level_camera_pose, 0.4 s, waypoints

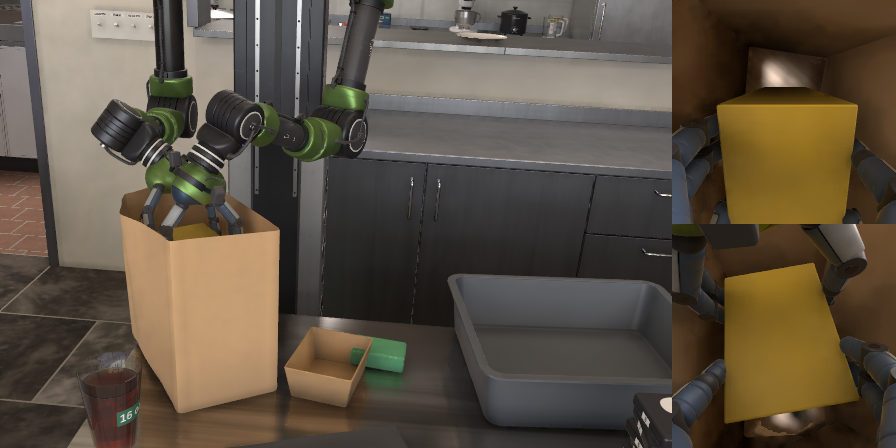R -246 482 1165, 33 74 -58, -87 0 -49, 94, tips 0 -55 145, 12 55 147, -12 57 147. L -203 489 1105, 6 99 -9, -87 1 -49, 94, tips 0 58 145, 12 -54 147, -12 -52 147. Camera 722, 2 36 93, 100 -5 0
R439621541533574442413500451094t500500500i500500500m500500500 L449622526506599491413501451094t500500500i500500500m500500500

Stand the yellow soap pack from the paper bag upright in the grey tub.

R438622541535574442414501449081t500499500i500501500m500501500 L449624526506599490414500449081t500501500i500499500m500499500
